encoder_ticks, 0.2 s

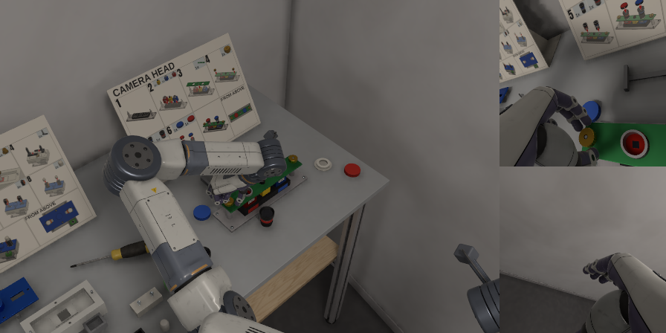R joints 117 13 -83 93 -100 96 -101, 519 42 274, 0 0 -100, 100 0 0, 96, tips 15 -12 123, 21 106 124, 4 106 125, -13 107 122, -28 104 102. L joints 39 122 -57 112 87 -99 145, 195 640 79, 1 1 -100, 84 -54 0, 30, tips 15 -24 124, 24 -69 126, 7 -69 125, -10 -40 66, -22 -39 59. Torso joints 605. Base. Camera -17 -206 1097, 21 67 -72, 95 -30 0
3379,2196,1107,3110,915,3135,902,96,15,-12,123,21,106,124,4,106,125,-13,107,122,-28,104,102,2486,3437,1402,3326,3033,926,3693,30,15,-24,124,24,-69,126,7,-69,125,-10,-40,66,-22,-39,59,605,0,0,2048

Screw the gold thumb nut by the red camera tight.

3377,2197,1107,3111,915,3134,902,96,15,-12,123,21,106,124,4,106,125,-13,107,122,-28,104,102,2307,3426,1487,3189,3244,907,3890,30,15,-24,124,24,-69,126,7,-69,125,-10,-40,66,-21,-39,59,606,0,0,2048
